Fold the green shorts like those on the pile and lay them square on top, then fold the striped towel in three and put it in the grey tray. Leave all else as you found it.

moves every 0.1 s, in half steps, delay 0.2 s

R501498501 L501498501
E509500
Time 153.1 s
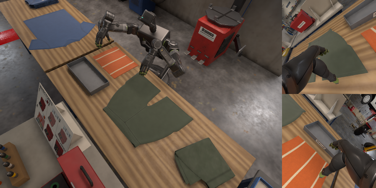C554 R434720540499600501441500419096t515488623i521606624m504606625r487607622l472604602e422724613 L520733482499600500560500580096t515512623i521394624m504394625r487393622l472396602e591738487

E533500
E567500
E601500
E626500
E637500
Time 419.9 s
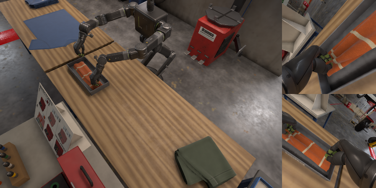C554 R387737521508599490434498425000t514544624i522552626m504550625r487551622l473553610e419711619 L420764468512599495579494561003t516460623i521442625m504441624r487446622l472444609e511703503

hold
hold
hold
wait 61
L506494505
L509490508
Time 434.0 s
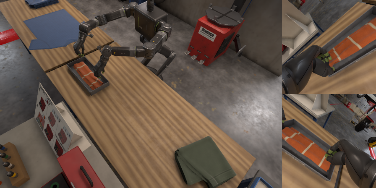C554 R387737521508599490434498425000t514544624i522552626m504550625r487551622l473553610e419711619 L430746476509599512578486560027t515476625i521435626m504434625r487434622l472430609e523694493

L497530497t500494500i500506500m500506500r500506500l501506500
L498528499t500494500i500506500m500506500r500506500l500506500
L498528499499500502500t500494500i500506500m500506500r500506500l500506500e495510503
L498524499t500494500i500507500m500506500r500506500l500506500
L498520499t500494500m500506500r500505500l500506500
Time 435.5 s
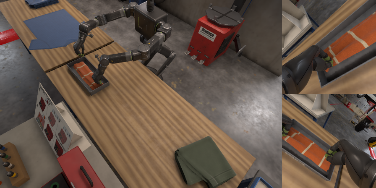C554 R387737521508599490434498425000t514544624i522552626m504550625r487551622l473553610e419711619 L425763472510598514578483560000t514459626i522450626m504452626r487453622l473451610e515703499

Lt502482493i499509496m501505497
Lt502483494
hold
L503496500
L501484498
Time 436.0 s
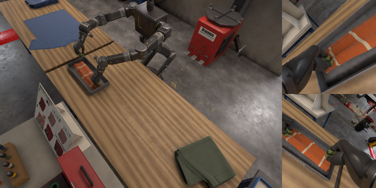C554 R387737521508599490434498425000t514544624i522552626m504550625r487551622l473553610e419711619 L423764471510599514578483560000t515457625i522450625m504453625r487453622l473451610e512704501

L500468500
L502458501
L505452504
L508452506497500503500
L508450506495500506500
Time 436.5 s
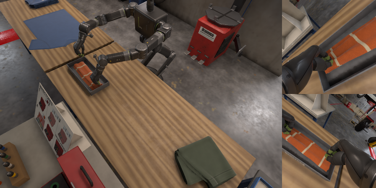C554 R387737521508599490434498425000t514544624i522552626m504550625r487551622l473553610e419711619 L422758470510599514578484560000t515456625i522449626m504452626r487453622l473451610e513701500

L513450506492500506500e530470481
L516450509492502506500
L523450509492502506500t500500499i499501500m500497500r500496500l500496500
L526452509492500506500
L531454510492500506500t500499499i499502499m500498499
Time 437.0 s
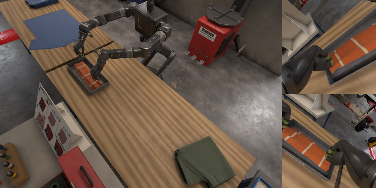C554 R387737521508599490434498425000t514544624i522552626m504550625r487551622l473553610e419711619 L425746471505600508579491561000t515456625i522449626m504452626r487453622l473451610e521694494

L531458513492502506500t501492498i499506498m500501499
L531462510493502505500t502488496i499507497m500503498
L526466509495500503500t502486495i499508497
L518478507t501491497i499506498m500502499
Lt502490496i499507497m500502499
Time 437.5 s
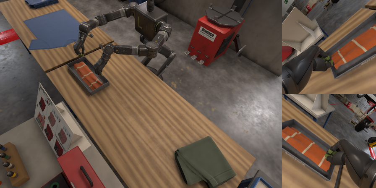C554 R387737521508599490434498425000t514544624i522552626m504550625r487551622l473553610e419711619 L432735473500600501580500560000t514456624i521448626m504450625r487449622l473447610e532689489

Lt502491497
Li499507497
Lt502489496i499508497m501503499
hold
hold
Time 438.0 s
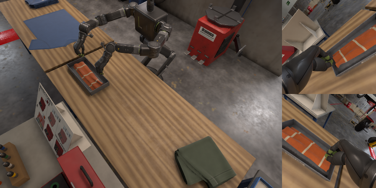C554 R387737521508599490434498425000t514544624i522552626m504550625r487551622l473553610e419711619 L434734474500600500580500561000t514456624i521448626m504450625r487449622l473447610e533688489

Lt502490496
hold
hold
Lt502489496
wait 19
R502496504 L505496504499500502500
R507492516500500503500t502508497i499494498m501499499r500501500l499501500 L515494507t502492497i500507498m500502499r500499500e514492496
R513488532502502504500t501503499i499497499m500501500r500502500l500502500 L526492509499500502500t501497498i500503498m500500499r500498500l500499500
R513486543500502506500t501492500i500506499m500508500r500508500l499508500 L535488511497500503500t501508500i500495499m499492500r500492500l500495500
R514486546500502506500t500496500i499501499m500504500r500503500l500503500 L538486514497500503500t500504501i500497500m500497500r500497500l500497500
R514486546502504504500t501491501i500507500m500508501r500507500l500505499 L538486514497500503500t500508501i500494500m500492501r500493500l500493500
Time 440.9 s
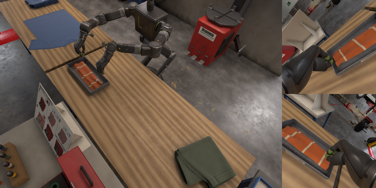C554 R388736525506599491434497425000t514544624i521553626m504551625r487552622l473554610e417712624 L437733475498600499580502561000t514457624i522448626m504450625r487448622l473446610e538687487

R515484547502504504500t500496500i500503500m500502500r500502500l500502500 L540486515497500503500t500504500i500497500m500497500r500497500l500496500
R515484550502504507500t500492500i500508500m500507500r500507500l500507500 L541486516t500509500i500492500m500492500r500492500l500492500
R516482553502502507500t500498500i500502500m500502500r500501500l500503500e488492545 L544484516497500503500t500502500i500499500m500499500r500499500l500499500
R517482554502502507500t500493500i500506500m500507500r500506500l500507500 L545484515497500503500t500506500i500494500m500494500r500495500l500495500
R519480555502504507500t500497500i500502500m500503500r500502500l500503500 L547484516497500503500t500502500i500498500m500498500r500498500l500498500
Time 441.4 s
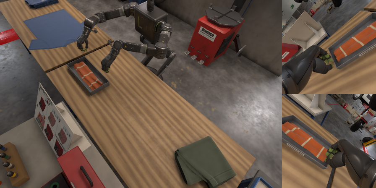C554 R392732537500600492432494427011t515534624i521560625m504560625r487561622l472562609e414712636 L447730478496600497579505561012t515466624i521440626m504440625r487439622l473437610e549686484

R519482555503504505500t500492500i500508500m500508500r500508500l500508500 L547484516497500503500t500508500i500492500m500492500r500492500l500492500e542488497
R517482557503504505500t500498500i500502500m500502500r500502500l500502500 L545484518497498503500t500502500i500498500m500498500r500498500l500498500e541488498
R519482555502502507500t500493500i500507500m500506500r500507500l500506500 L545484518t500506500i500494500m500494500r500494500l500494499
R519482552502502507500t500498500i500502500m500502500r500502500l500502500 L545486518499500502500t501502500i500499500m500499500r500499500l500498499
R517484551503504505500t500492500i500507500m500507500r500507500l500507500 L544488516497500503500t500507500i500493500m500493500r500493500l500493500
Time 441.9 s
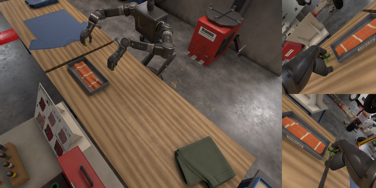C554 R396728551494600493430491429024t515527624i521566625m504567625r487567622l472569609e413711648 L458726482492600494579510561023t514472624i521434626m504434625r487433622l473432610e560684483

R515484547502504504500t500498500i500502500m500502500r500502500l500502500 L541486514497500503500t500502500i500499500m500498500r500499500l500498500
R515484547500502506500t500493500i500507500m500507500r501507500l500507500 L539486512497500503500t500507500i500494500m500493500r500494500l500494500
R515486544500502506500t500498500i500502500m500502500r501502500l500502500 L537488513t500502500i500499500m500499500r500499500l500499500
R515486541503504505500t500493500i500507500m500507500r500507500l500507500 L534488513499500502500t500507500i500493500m500493500r500493500l500493500
R514488536502502504500t500489500i500510500m500510500r500510500l501509500 L529488512499500502500t500510500i500489500m500490500r500489500l501492500
